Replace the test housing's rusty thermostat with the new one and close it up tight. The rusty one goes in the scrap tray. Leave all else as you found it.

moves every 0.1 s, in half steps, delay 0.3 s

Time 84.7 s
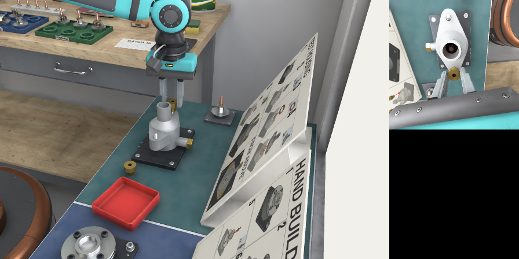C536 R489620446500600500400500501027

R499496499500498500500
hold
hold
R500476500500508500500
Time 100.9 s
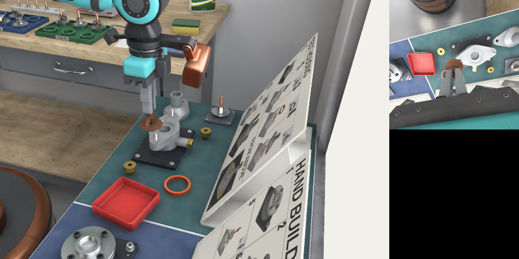C536 R477606410500600501529499596007

R466574400
R476568430
R487548464
hold
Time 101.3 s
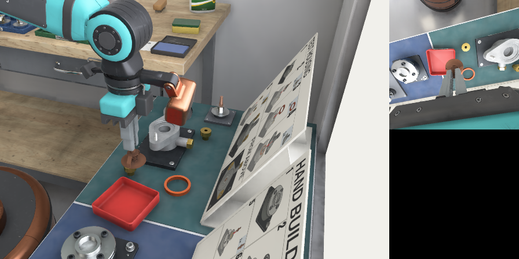C536 R470616389500600501529499596007

R497510495
hold
hold
hold
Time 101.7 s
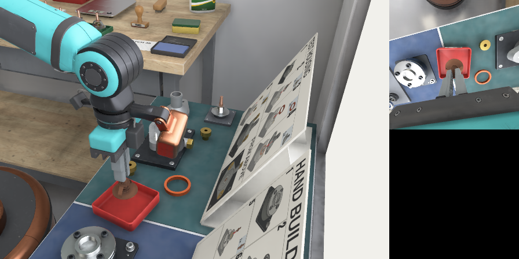C536 R468623382500600500529500596007

R499514501
R499528501
R497536500
R497534500
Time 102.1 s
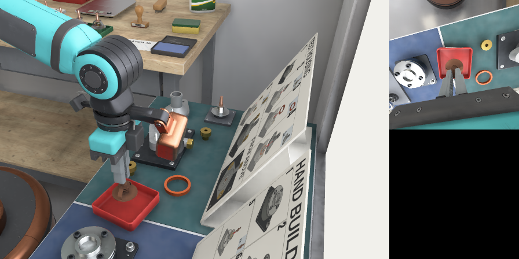C536 R468624382500600500529500596007

hold
R497510500500500497523
hold
hold
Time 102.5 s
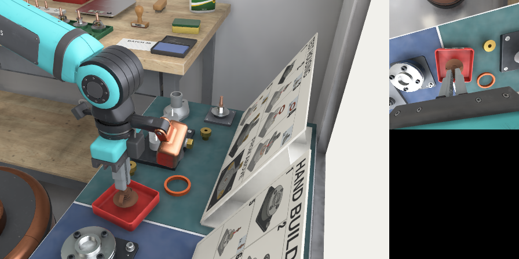C536 R468629382499600500529500596007

R499498501500500500500
R499498501
hold
hold
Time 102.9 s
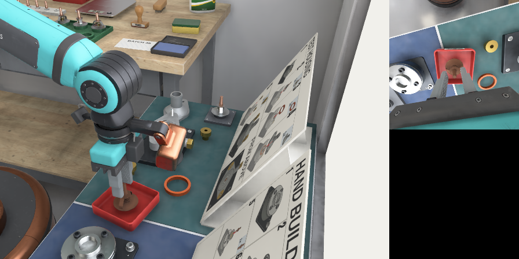C536 R468630382501600500529500596030

R497478503
R501462511
R516450536
R536452565
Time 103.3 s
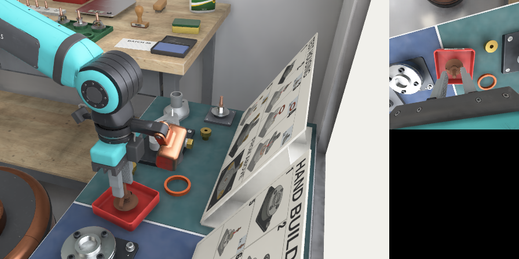C536 R468630382500600500529500596030

R558458597
R572466621
R580470633
R581476637
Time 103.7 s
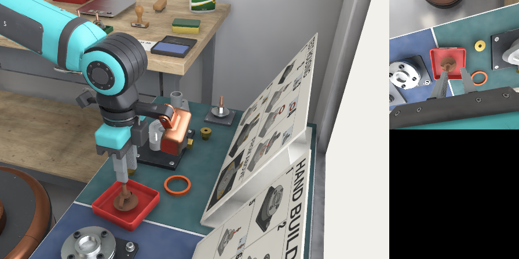C536 R473623390500600500529500596030

R585482635
R587488634
R588494635
R588498635
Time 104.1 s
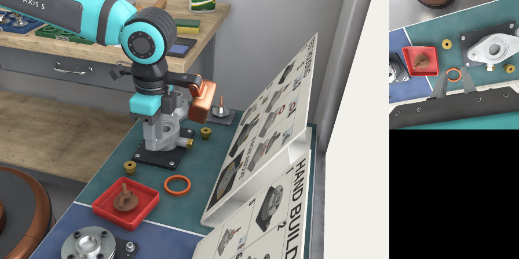C536 R485619410500600500529500596030

R587498637
R583500636
R580502639
R578504637
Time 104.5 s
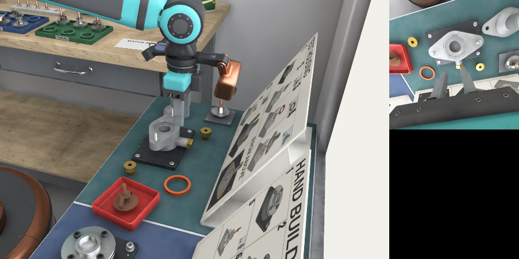C536 R499619431500600499529501596030

R578506634
R576508625
R562514601
R545520575
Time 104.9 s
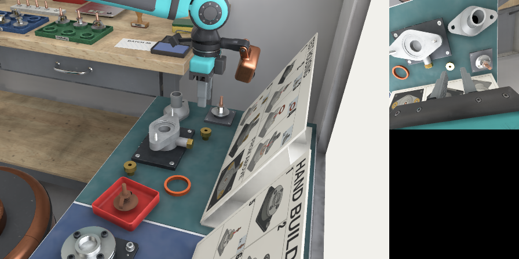C536 R512619453500600500529501596030

R525518544
hold
hold
hold
